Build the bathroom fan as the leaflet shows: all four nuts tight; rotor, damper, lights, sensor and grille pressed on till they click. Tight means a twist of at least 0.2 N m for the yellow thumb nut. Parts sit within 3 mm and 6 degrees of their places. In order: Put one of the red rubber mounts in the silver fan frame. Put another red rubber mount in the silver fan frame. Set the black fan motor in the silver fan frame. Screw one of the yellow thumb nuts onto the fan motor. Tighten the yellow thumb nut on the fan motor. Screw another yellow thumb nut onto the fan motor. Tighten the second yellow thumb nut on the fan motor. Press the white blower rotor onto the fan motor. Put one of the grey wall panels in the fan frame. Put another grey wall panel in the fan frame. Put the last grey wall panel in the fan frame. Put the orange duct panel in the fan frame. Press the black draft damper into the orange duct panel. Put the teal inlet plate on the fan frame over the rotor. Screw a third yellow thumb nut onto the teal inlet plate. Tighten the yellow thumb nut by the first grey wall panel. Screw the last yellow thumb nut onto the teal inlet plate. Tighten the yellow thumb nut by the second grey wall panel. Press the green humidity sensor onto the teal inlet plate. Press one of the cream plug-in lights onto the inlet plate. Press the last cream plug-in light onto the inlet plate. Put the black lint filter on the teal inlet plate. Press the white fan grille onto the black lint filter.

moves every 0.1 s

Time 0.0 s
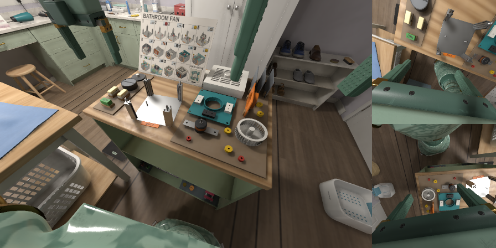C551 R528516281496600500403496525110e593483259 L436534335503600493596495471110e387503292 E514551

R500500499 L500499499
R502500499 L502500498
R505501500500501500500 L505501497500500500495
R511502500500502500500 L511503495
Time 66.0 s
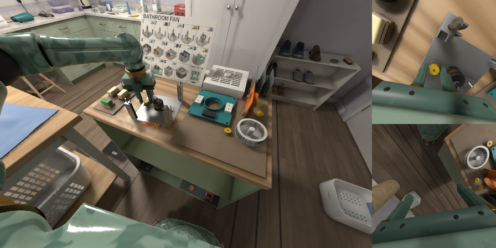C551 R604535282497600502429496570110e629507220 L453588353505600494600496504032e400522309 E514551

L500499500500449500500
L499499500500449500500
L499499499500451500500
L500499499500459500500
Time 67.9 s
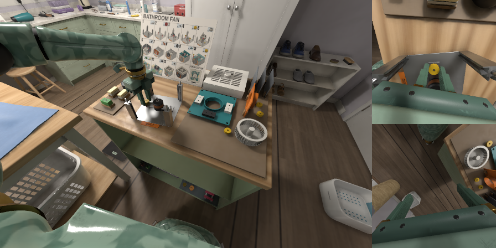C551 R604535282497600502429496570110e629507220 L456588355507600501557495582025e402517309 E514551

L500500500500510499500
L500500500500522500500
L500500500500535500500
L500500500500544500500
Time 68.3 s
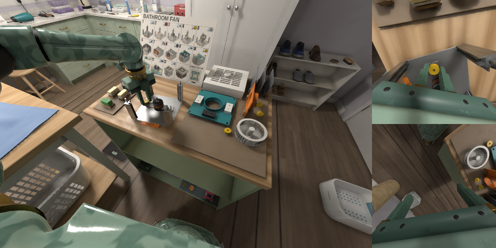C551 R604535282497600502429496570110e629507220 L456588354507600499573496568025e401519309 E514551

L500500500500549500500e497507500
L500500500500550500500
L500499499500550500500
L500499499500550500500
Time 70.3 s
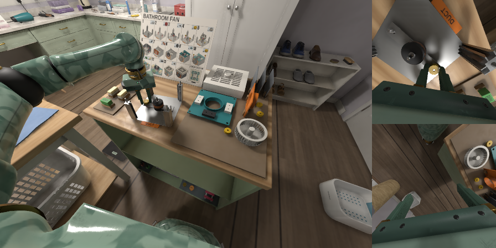C551 R604535282497600502429496570110e629507220 L452588361494600505401495484025e399538309 E514551

L500500500500550500500
L500500500501550500500
L500500499501550500500
L500500499500550500497
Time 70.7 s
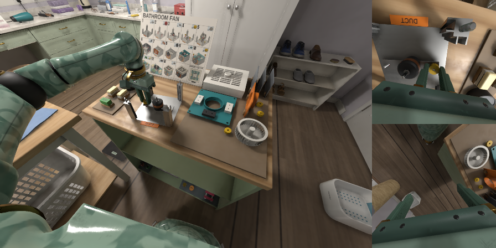C551 R604534281497600502429496570110e629507220 L455588360499600508416495554025e399540309 E514551

L500500499500551500500
L500500499500549500500
L500499500500540500500
L500499500500529500500
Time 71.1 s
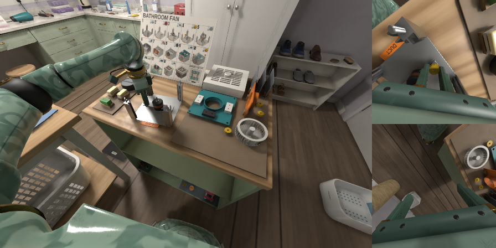C551 R604534281497600502429496570110e629507220 L457588358504600506468495595024e400544308 E514551

L500499500500516500500
hold
hold
L500499500500500500508
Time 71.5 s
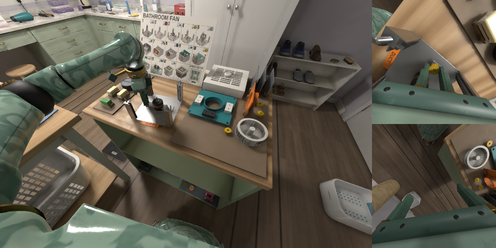C551 R604534281497600502429496570110e629507220 L457588358505600506482495598024e400545308 E514551

hold
hold
hold
L500500499500498500500
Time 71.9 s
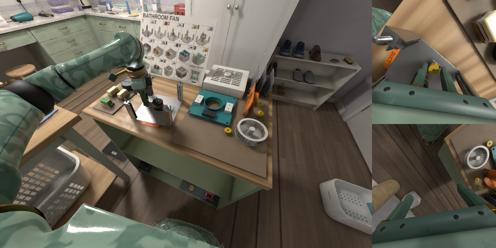C551 R604534281497600502429496570110e629507220 L457588358505600506482495598032e400545309 E514551

L500500499500489500500
L500500499500477500500
L500499500500463500500
L500499500500452500500
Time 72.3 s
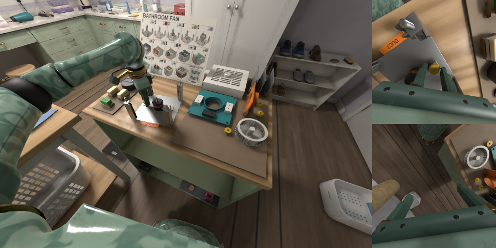C551 R604534281497600502429496570110e629507220 L456588359502600507445495583032e400543309 E514551

L500499500500448500500
L499500499500447500500
L499500499501446500500
L500499499501446500500
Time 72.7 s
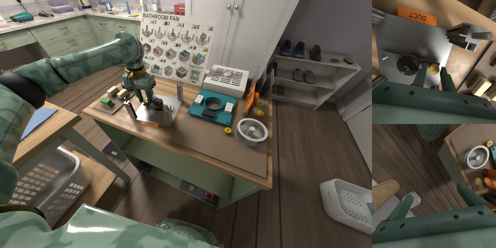C551 R604534281497600502429496570110e629507220 L453588361496600507402495520032e399539309 E514551

L500499499500446500500
L500499499500447499500
L500499499500447499500
L500499499500447500500e500487500
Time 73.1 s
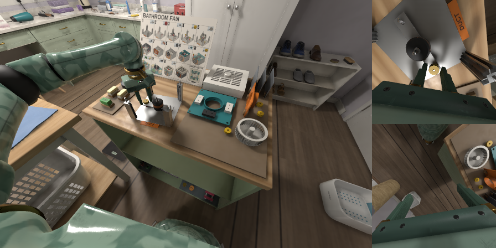C551 R604534281497600502429496570110e629507220 L450588360493600503417496445032e398536309 E514551

L500499500500447500500
L500499500500446500500
L500500499500446500500
L500499500500446500500
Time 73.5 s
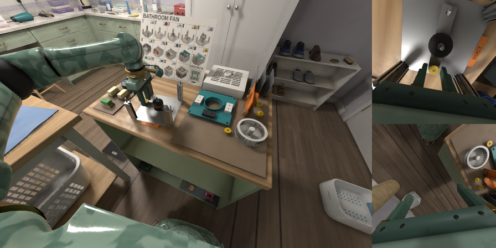C551 R604535282497600502429496570110e629507220 L448588358493600497480496402032e398531309 E514551

L500499500500447500500
L500499500500447500500
L500499500500446500500
L500500500500446500500
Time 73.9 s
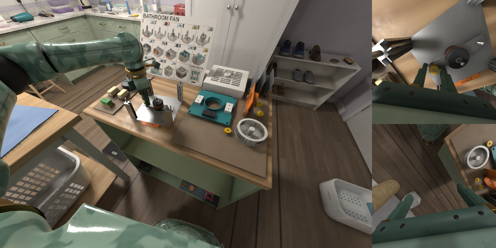C551 R604535282497600502429496570110e629507220 L449588355496600493547496412032e399528309 E514551

L500500499500446499500e501488500
L499499499500447499500
L499499499500446500500
L500499499500447500500
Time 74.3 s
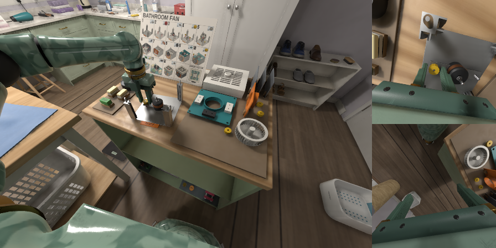C551 R604534281497600502429496570110e629507220 L452588352503600493598496480032e399523309 E514551

L500499500500446500500
L500499500500447500500
L500499499500447500500
L500499499500448499500
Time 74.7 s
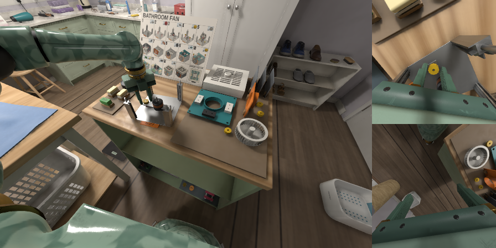C551 R603534281497600502429496570110e629507220 L455587353507600497583496555032e401519309 E514551

L500500499500457500500e504488499
L500500500500469500500
L500499500500484500500
hold
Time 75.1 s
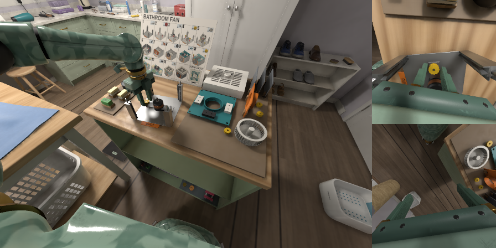C551 R604535282497600502429496570110e629508220 L456589355507600500557496582032e402516309 E514551

hold
hold
L500499499500500500497
hold
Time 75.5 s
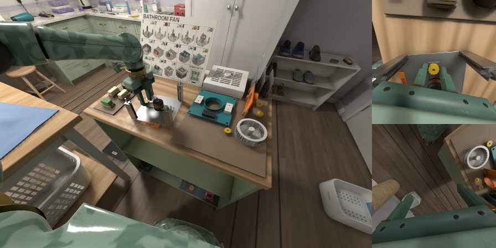C551 R604535282497600502429496570110e629507220 L457588355507600500557496582029e402516309 E514551

L500500500500500500497
L500500500501500500497
L500499500501500500497
hold
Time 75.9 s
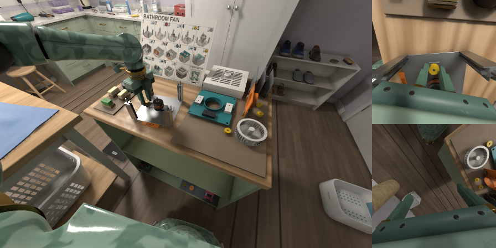C551 R604535282497600502429496570110e629507220 L456589355507600501557495582025e402516309 E514551

L500499500500500500497
hold
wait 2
L500499500500509500500
L500499500500520500500
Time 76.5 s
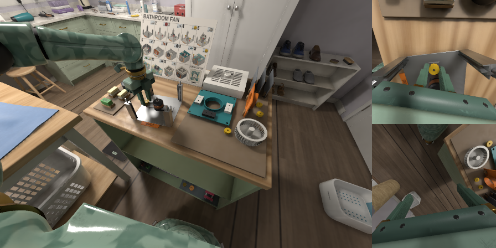C551 R604535282497600502429496570110e629507220 L456589355507600500564495577025e402517309 E514551

L500499500500531500500
L500499500500540500500
L500499501500544500500
L500499501500545500500
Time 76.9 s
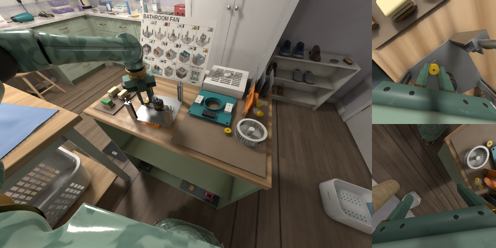C551 R604535282497600502429496570110e629507220 L454589353506600496595496530025e401520309 E514551

L500499501500545500500
L500499500500545500500
L500499500500545500500
L500499500500545500500
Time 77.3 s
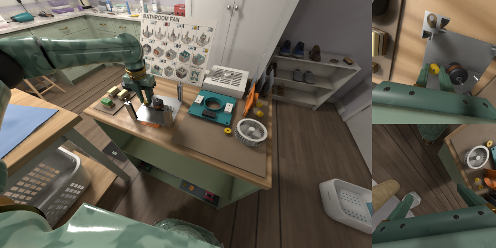C551 R604535282497600502429496570110e629507220 L452589353502600493596496474025e400524309 E514551

L500499500500545499500
L500499500500544499500
L500499500500544500500e499505500
L500499500501545500500
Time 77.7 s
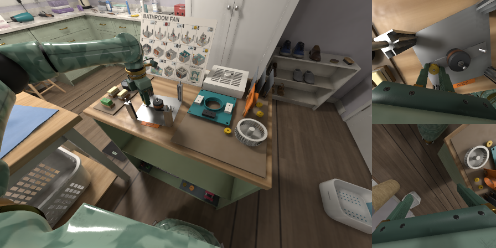C551 R604535282497600502429496570110e629507220 L449588355497600492554495416025e399527309 E514551

L500499500501545500500
L500499500500543500500
L500499500500535500500
L500499500500526500500
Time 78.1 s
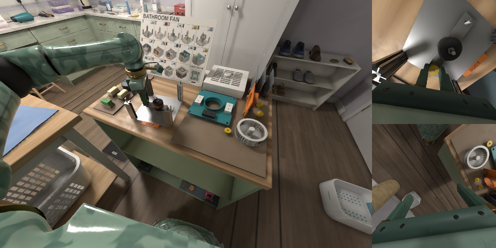C551 R604535282497600502429496570110e629507220 L448588357494600495505495400025e399530309 E514551

L500499500500514500500
L500499500501505500500
hold
hold
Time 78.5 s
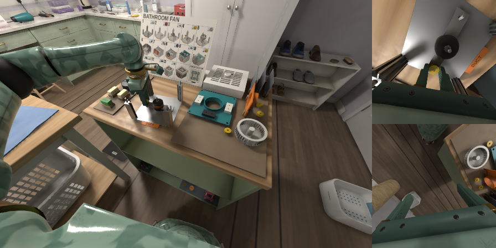C551 R604535282497600502429496570110e629507220 L448588357493600496492496400025e399531309 E514551

L500499500500509500500
L500499500500519500500
L500499500500531500500
L500499500500540500500
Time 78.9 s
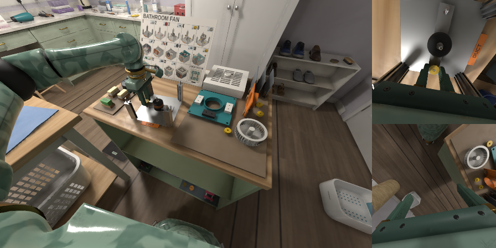C551 R604535282497600502429496570110e629507220 L449588359492600498460495409025e398532309 E514551

L500499500500544500500
L500499500500545500500
L500499500500545500500e500504500
L500499500500545500500
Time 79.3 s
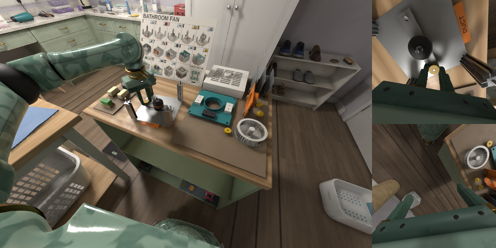C551 R604535282497600502429496570110e629507220 L450588361493600503412495452025e399535309 E514551

L500499500500545500500
L500499500500544500500
L500499500500544500500
L500499500500545500500
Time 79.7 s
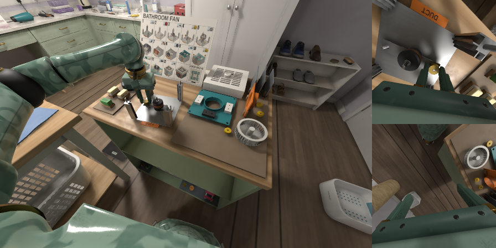C551 R604535282497600502429496570110e629507220 L453588361496600506401495515025e399538309 E514551

L500499500501545499500
L500498500501545499500
L500499500500544500500
L500499500500543500500
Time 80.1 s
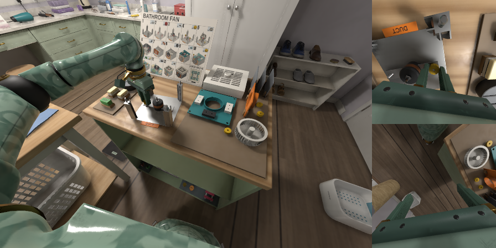C551 R604535282497600502429496570110e629507220 L456588360501600507431496572025e399542309 E514551

L500499500500536500500
L500499500500526500500
L500499500501513500500
L500499500501505500500
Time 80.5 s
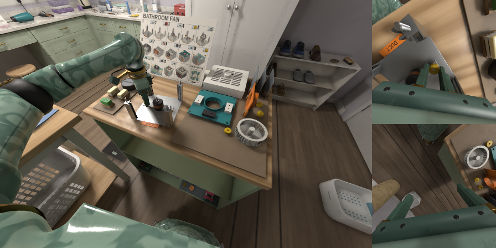C551 R604535282497600502429496570110e629507220 L457588359503600507457495590025e400544309 E514551

hold
hold
L500499500500499500507
hold
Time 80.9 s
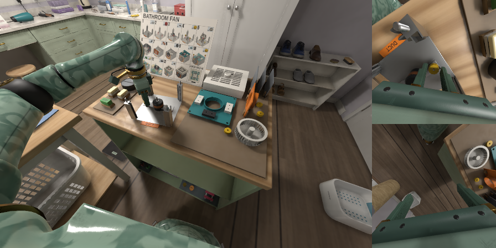C551 R604535282497600502429496570110e629507220 L457588359503600507457495590032e400544309 E514551

L500500499500498500500
L500500499500490500500
L500500499500479500500
L500499499500465500500
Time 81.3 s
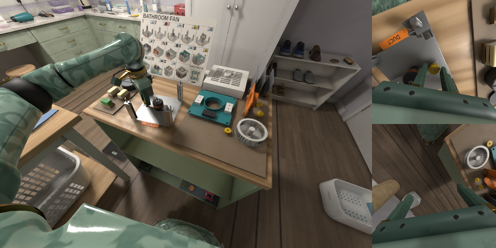C551 R604535282497600502429496570110e629507220 L456588360502600507439495579032e400543309 E514551

L500499499500454500500
L500499499500450500500
L500499500500449500500
L500499500500449500500
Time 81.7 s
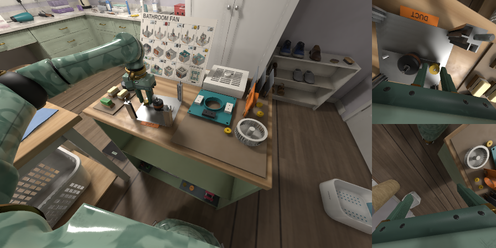C551 R604535282497600502429496570110e629507220 L454588361497600507404495527032e399540309 E514551

L499499500500449500500
L499500499500449500500e498488499
L500499499500449500500
L500499500501449500500
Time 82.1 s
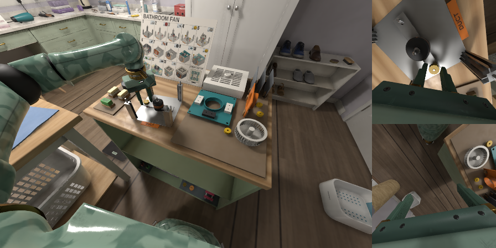C551 R604535282497600502429496570110e629507220 L451588361493600503411495454032e399536309 E514551

L500499500500450500500
L500500499500450500500
L500499499500449500500
L499499499500449500500
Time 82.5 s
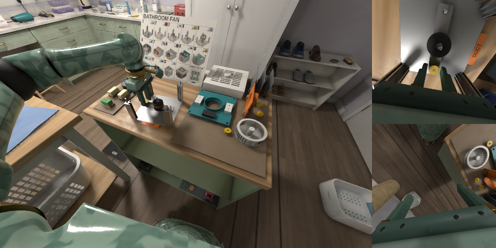C551 R604535282497600502429496570110e629507220 L449589358492600498465495406032e399532309 E514551

L500499500500449500500
L500499500500449500500
L500499500500449500500
L500499499500449500500e500488500
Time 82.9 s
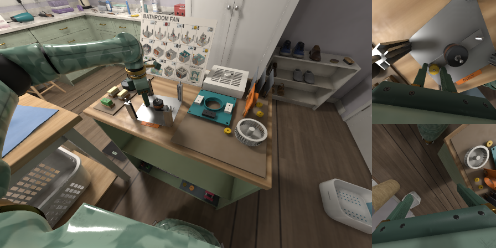C551 R604535282497600502429496570110e629507220 L449588355497600493547495412032e399529309 E514551

L499500499500449500500
L499499500500449500500
L500498500500449500500
L500499499500449500500
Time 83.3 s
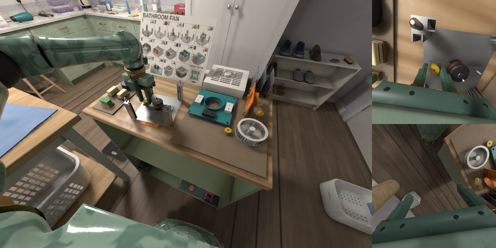C551 R603534281497600502429496570110e629507220 L451587353501600492591496459032e399523309 E514551

L500500499500449500500
L500500499500449499500
L500500499500450500500
L500499499500450500500e504486499
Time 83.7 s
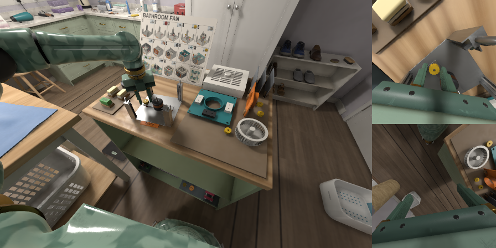C551 R604534281497600502429496570110e629507220 L454588353506600496592496540032e400520309 E514551

L500499500500451500500
L500499500500459500500
L500500500500470500500
L500499500501484500500
